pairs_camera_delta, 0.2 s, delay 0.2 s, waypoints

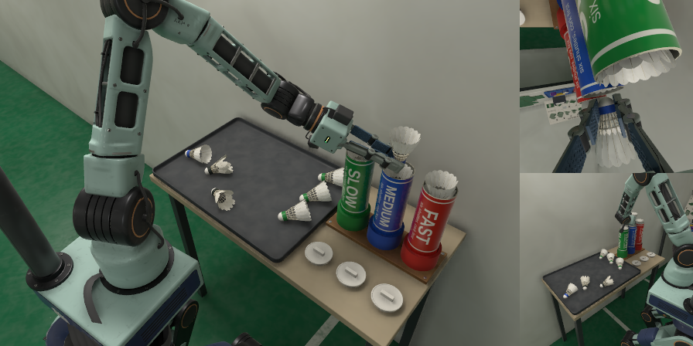R 292 -30 879, 89 46 0, 33 -64 69, 25. Camera 845, -6 -75 -66

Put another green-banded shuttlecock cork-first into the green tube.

position x=+0 y=+0 z=+0 rotation rx=+0.0 ry=-0.3 rz=+0.3 grip=+55
